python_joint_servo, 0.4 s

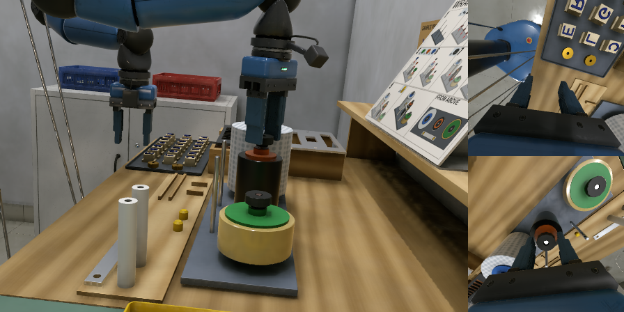R joints -9 17 83 0 -100 -138, 537 -144 168, 0 0 -100, -55 -84 0, 44. L joints -34 -24 111 0 -87 -51, 247 106 83, -1 1 -100, 99 10 -1, 52. Torso joints 843. Base. Camera 525 -860 303, -5 97 -24, 99 7 8
right.servo_j([-0.154, 0.304, 1.444, 0.003, -1.750, -2.410])
right.gripper.move(0.044)
left.servo_j([-0.585, -0.419, 1.935, -0.001, -1.525, -0.886])
left.gripper.move(0.052)
torso.move(0.843)
base.move(0.000, 0.000, 0.000)

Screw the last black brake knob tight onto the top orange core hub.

right.servo_j([-0.154, 0.303, 1.445, 0.003, -1.751, -2.412])
right.gripper.move(0.004)
